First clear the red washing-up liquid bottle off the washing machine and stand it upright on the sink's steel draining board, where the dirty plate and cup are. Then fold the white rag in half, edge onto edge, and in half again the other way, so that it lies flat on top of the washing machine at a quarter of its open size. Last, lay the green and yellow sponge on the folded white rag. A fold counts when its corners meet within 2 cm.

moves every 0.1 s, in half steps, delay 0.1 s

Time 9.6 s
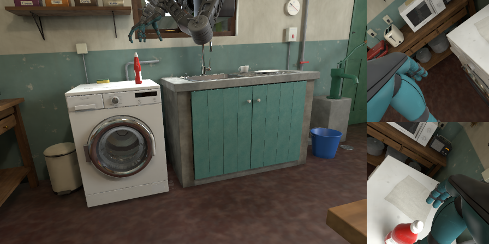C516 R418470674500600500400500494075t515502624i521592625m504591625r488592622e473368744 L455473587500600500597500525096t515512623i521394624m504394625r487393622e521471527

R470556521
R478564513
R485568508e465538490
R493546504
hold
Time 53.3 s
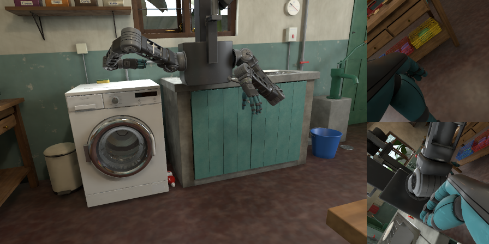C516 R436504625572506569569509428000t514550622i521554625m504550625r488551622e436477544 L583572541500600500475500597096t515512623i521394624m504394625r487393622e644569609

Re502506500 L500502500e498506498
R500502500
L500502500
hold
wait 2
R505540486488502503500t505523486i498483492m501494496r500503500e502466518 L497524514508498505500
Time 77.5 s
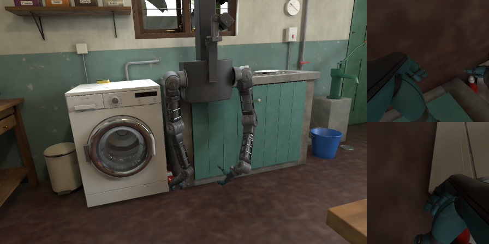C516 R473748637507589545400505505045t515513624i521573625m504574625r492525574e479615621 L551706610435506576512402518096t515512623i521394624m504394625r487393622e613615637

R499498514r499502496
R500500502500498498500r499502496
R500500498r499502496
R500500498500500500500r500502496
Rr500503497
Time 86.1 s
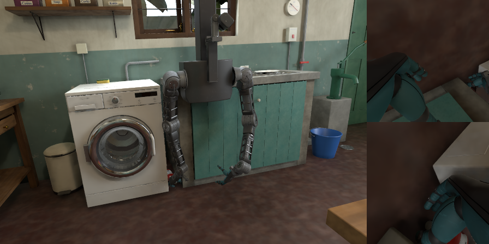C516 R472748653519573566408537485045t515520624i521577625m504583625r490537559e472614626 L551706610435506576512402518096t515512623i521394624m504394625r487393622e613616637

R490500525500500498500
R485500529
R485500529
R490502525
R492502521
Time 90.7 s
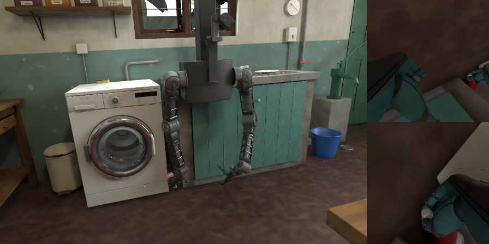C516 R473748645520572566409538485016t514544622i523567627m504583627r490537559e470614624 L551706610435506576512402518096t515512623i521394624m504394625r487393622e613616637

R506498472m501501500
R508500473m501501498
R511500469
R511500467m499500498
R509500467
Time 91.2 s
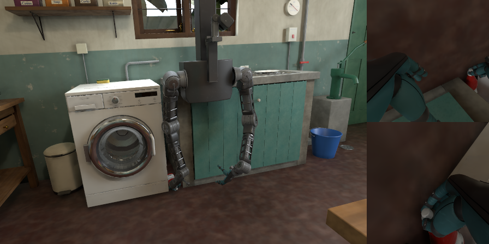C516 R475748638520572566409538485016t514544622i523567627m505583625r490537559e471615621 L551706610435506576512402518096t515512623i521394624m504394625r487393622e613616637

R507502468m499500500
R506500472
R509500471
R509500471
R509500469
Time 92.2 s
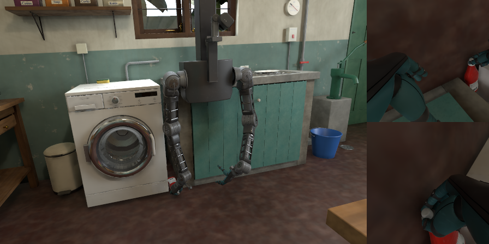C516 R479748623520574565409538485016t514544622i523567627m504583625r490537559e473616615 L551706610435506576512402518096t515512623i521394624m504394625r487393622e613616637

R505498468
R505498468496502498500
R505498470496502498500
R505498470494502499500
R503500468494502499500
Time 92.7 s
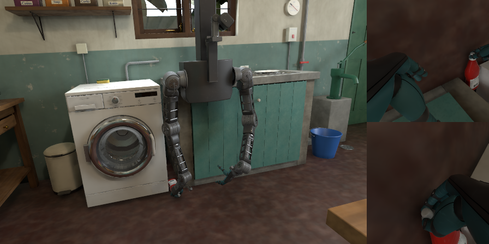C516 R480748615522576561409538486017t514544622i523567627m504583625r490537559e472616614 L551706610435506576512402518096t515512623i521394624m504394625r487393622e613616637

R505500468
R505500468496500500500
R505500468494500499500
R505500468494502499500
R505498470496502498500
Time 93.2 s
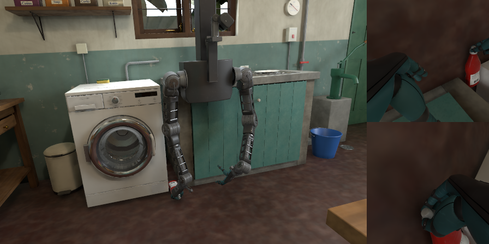C516 R481748608523578558409538485017t514544622i523567627m504583625r490537559e472616611 L551706610435506576512402518096t515512623i521394624m504394625r487393622e613616637

R505498470496502498500
R505498468494502499500
R507500468494502499500
R507500470494502499500e497498486
R507498470494502499500
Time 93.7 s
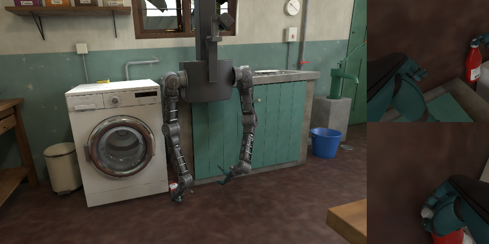C516 R482748600525580554409538486016t514544622i523567627m504583625r490537559e472616608 L551706610435506576512402518096t515512623i521394624m504394625r487393622e613615637

R507498468494502499500
R509498471494502497500
R506500472494502497500
R506500472494502499500
R507500470494502499500
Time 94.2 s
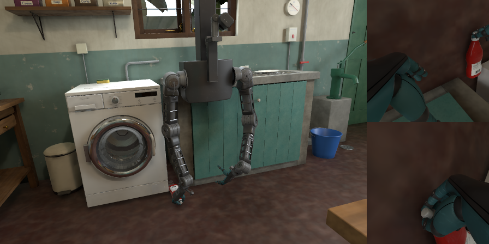C516 R484748593527583550409538486016t514544622i523567627m504583625r490537559e473616606 L551706610435506576512402518096t515512623i521394624m504394625r487393622e613615637

R509498469492502499500
R507496468492502499500
R507496470494502499500
R507498470494502499500
R506498472494502499500
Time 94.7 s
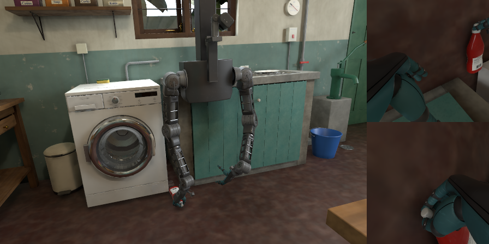C516 R486748586528585545409538486016t514544622i523567627m504583625r490537559e473616604 L551706610435506576512402518096t515512623i521394624m504394625r487393622e613615637

R504498480
hold
hold
R500498500
hold
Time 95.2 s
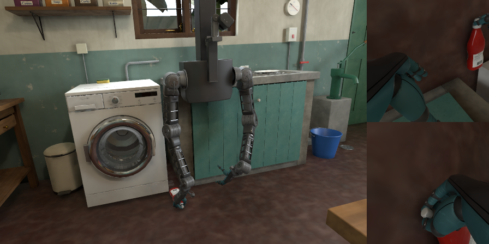C516 R487748583529586542409538485016t514544622i523567627m504583625r490537559e473616603 L551706610435506576512402518096t515512623i521394624m504394625r487393622e613615637

hold
Rt497489503i500508500r500498506
Rt497479502i500511501r500500508
Ri500512500r500500508
Rt498481499i500510499r499501509
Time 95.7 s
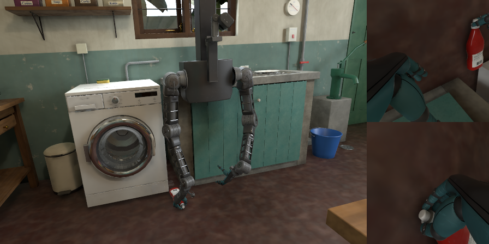C516 R487747582529586542409538485038t511527624i523578628m504583625r490537566e473616603 L551706610435506576512402518096t515512623i521394624m504394625r487393622e613615637

R500502502t498486499i499504498r499502509
Rt499494500r499502509
Rt500500501i499498499r500503509
Rt500503501r500504509
Rr500505509
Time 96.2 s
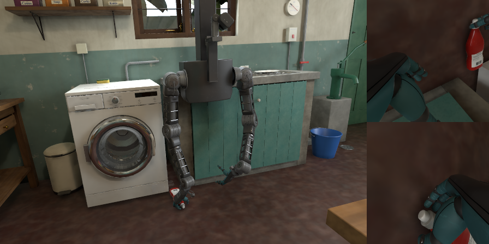C516 R487748583529586542409538485049t510517624i522580626m504583625r489540581e473616603 L551706610435506576512402518096t515512623i521394624m504394625r487393622e613615637

Rt500502500r499505509
Rr499506509
Rr500507508
R500496498t505490500i499505499m500502500r499516520
R503474492t505478500i499517499m500514500r498547529
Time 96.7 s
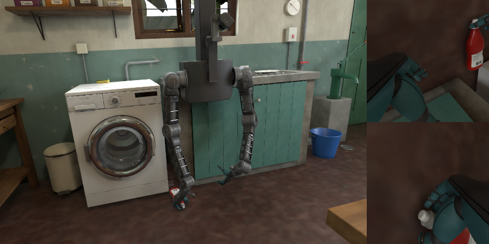C516 R487747582529586542409538485050t511517624i521581626m504584625r489552599e473616603 L551706610435506576512402518096t515512623i521394624m504394625r487393622e613615637

R503450488t504474500i500522499m500522500r499546524
R501444492t501479499m500519500r500538508
R498454500500500500500r500518499
R498474504496498504500t500496499i500504499r500509498
R499490508493498509500r500504499
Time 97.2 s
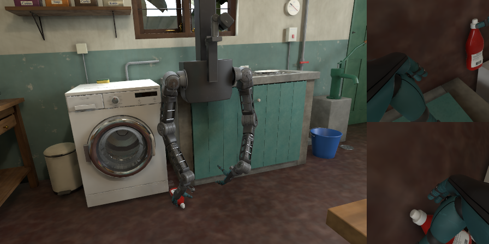C516 R487736581528587541408537484096t515488623i521604624m503607625r487605622e464615613 L551706610435506576512402518096t515512623i521394624m504394625r487393622e613615637

R498498518491498513500
R496498528489496515500
R486500541489496515500
R480500550489496515500e489494529
R475500556489496515500
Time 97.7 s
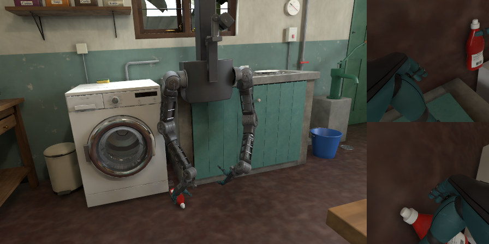C516 R484736589515593534405523479096t515488623i521606624m503607625r488607621e463614619 L551706610435506576512402518096t515512623i521394624m504394625r487393622e613615637

R473498560489496515500
R467496575491496515500
R457498599491496515500
R454500594
R477500532502500500500 B500500500
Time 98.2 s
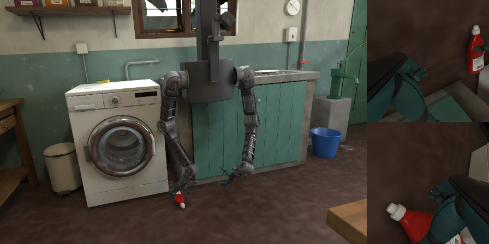C516 R483736593507596527404514475096t515488623i521606624m503607625r488607621e461612625 L554706606435507576511402519096t515512623i521394624m504394625r487393622e613615637

hold
hold
R477502538502500502500
hold
R486500527502500500500
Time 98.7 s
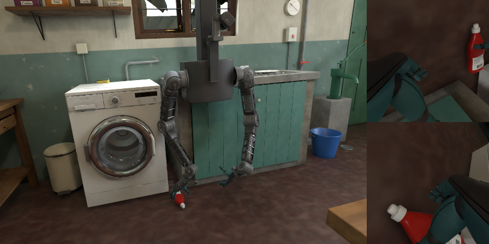C516 R483736593507596526404514475096t515488623i521606624m503607625r488607621e462612625 L553706606435507576512402519096t515512623i521394624m504394625r487393622e613615637

R492498521
R494498518
R494500518
hold
hold
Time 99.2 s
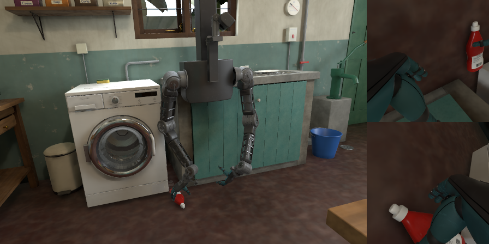C516 R483736592507596527404514475096t515488623i521606624m503607625r488607621e463613624 L552706608435507576512402519096t515512623i521394624m504394625r487393622e613615637

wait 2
R493502515 L495498514
Re507494493 L495492514e500492500
R495502514e515488487 L495484514e498482500
Re524480482 L495476508e498472498
Re530476475 L498468498e498466498
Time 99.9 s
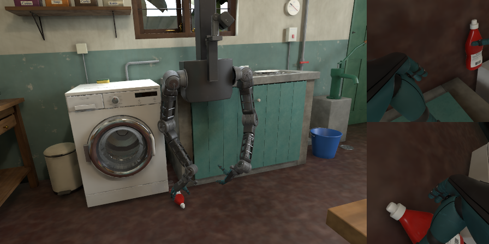C516 R482736595507596528404514475096t515488623i521606624m503607625r488607621e466611621 L551703610435506576512402518096t515512623i521394624m504394625r487393622e613612637

Re535472469 L503464494e500462498
Re539472465 L500464500e498462498
Re537472465 L500466504e498464500
Re535476467 L500470502e500470500
R500498500e528482474 L500478500e500478498
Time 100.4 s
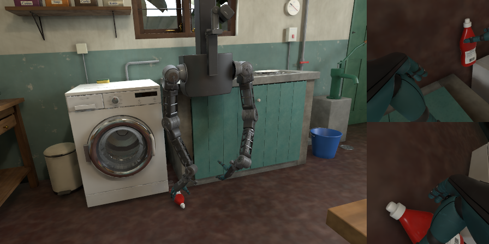C516 R483736594507596527404514475096t515488623i521606624m503607625r488607621e475604613 L551694610435506576512402518096t515512623i521394624m504394625r487393622e613603637

L500488498
hold
hold
hold
hold
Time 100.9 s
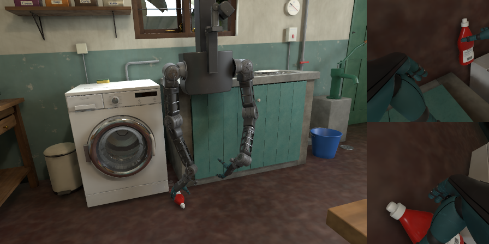C516 R483736594507596527404514475096t515488623i521606624m503607625r488607621e477603611 L551692610435506576512402518096t515512623i521394624m504394625r487393622e613602637

hold
R495502512
R487504529498498502500
R482504541
R482504543500498502500
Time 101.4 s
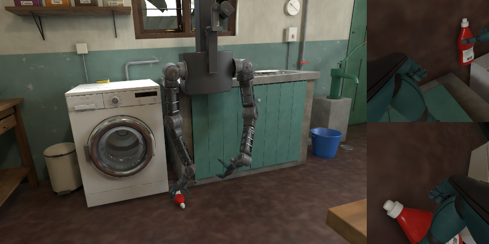C516 R481736598506596527404513474096t515488623i521606624m503607625r488607621e476603614 L551692609435506576512402518096t515512623i521394624m504394625r487393622e613602637

R483504539500496502500
R485502539500496504500
R485502537
R485504537500498502500
R483506537498498502500
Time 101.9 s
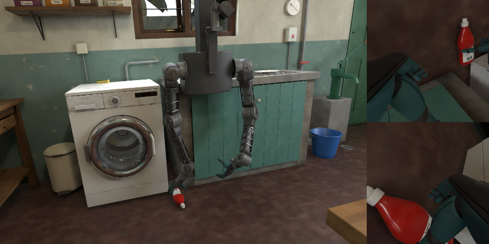C516 R477737608504596526405511472096t515488623i521606624m503607625r488607621e475602617 L551692610435506576512402518096t515512623i521394624m504394625r487393622e613602637

R485506535498498502500
R490504523
hold
hold
hold
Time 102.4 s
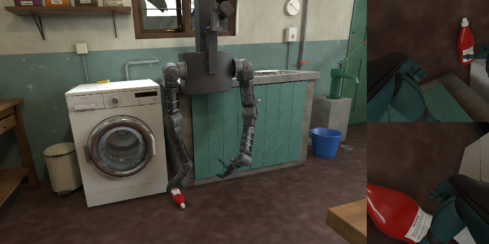C516 R474738614502597525405510471096t515488623i521606624m503607625r488607621e476602618 L551692610435506576512402518096t515512623i521394624m504394625r487393622e613602637

hold
L500502500
R500510500e505510494 L500510500e498508498
R500526500e505526494 L500526500e498526500
R502542498e511540491 L500542500e498540498
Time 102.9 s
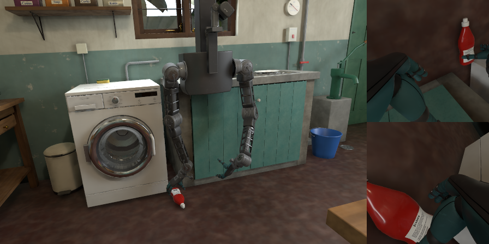C516 R474741613502597525405510471096t515488623i521606624m503607625r488607621e477604617 L551695610435506576512402518096t515512623i521394624m504394625r487393622e613604637

R502550500e517546485 L500550500e496544496
R500548502e513546489 L500546500e498544498
R500536500e483542515 L500534498e505542507
R500518502 L500518500
hold
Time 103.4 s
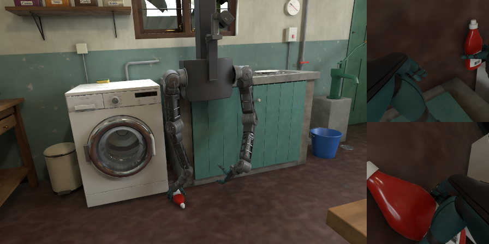C516 R474751613502597526405510471096t515488623i521606624m503607625r488607621e477614618 L551705609435506576512402518096t515512623i521394624m504394625r487393622e613614637

hold
hold
hold
hold
R498500502e489504509 L500504502
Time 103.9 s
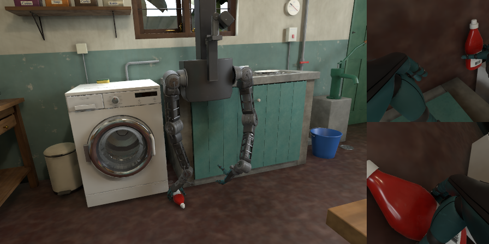C516 R474750613502597525405510471096t515488623i521606624m503607625r488607621e477614617 L551705609435506576512402518096t515512623i521394624m504394625r487393622e613614637

Re479506516 L500508502
Re476508520 L500510500
L498510500
Re491504507
hold
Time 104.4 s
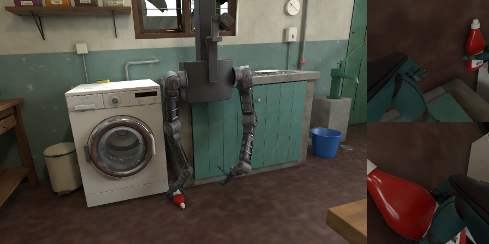C516 R474750614502597526405510471096t515488623i521606624m503607625r488607621e473615621 L551707610435506576512402518096t515512623i521394624m504394625r487393622e612616637

hold
hold
hold
R502502502498498504500 L500500500
R504502502497498508500
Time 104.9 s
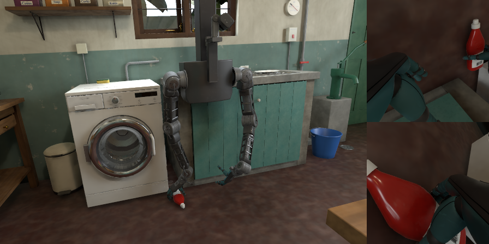C516 R474751614501597525405509471096t515488623i521606624m503607625r488607621e474616620 L551707610435506576512402518096t515512623i521394624m504394625r487393622e613616637

R506502505495498510500
R506502503495498508500
hold
hold
R496500502500500502500 L498500500
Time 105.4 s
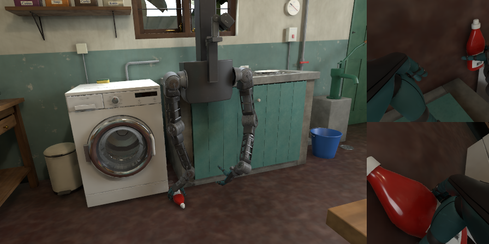C516 R475751614496597522405503469096t515488623i521606624m503607625r488607621e479616618 L552707610435506576512402518096t515512623i521394624m504394625r487393622e613616637

hold
hold
Rt500504501i500492501m501495500r500494500
Ri500490501
Rt500506501i500492501m500495500r500495500
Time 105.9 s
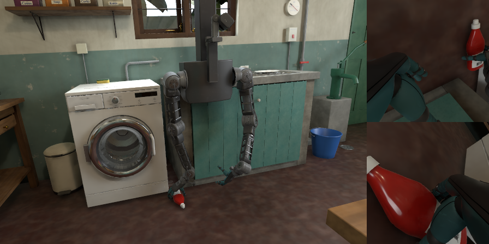C516 R475751614495597522405503469094t515491624i521598625m504603625r488602621e480616617 L552707610435506576512402518096t515512623i521394624m504394625r487393622e613616637

Rt500507500i500493500m500495500r500494500
Ri500494500m500495500r500494500
Rt500505500i500494500m500495500r500495500
Rt500506500i500494500m500495500r500494500
Rt500506500i500494500m500495500r500494500
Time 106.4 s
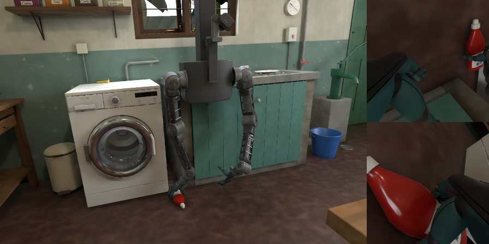C516 R475751614495597522405503469076t515500624i521588625m504595625r488594621e480616617 L551707610435506576512402518096t515512623i521394624m504394625r487393622e613616637

Rt500506500i500494500m500495500r500494500
Rt500506500i500499500m500495500r500500501
Rt500506500i500501500m500495500r500502500
Rt500501500m500495500
Rt500499500m500495500
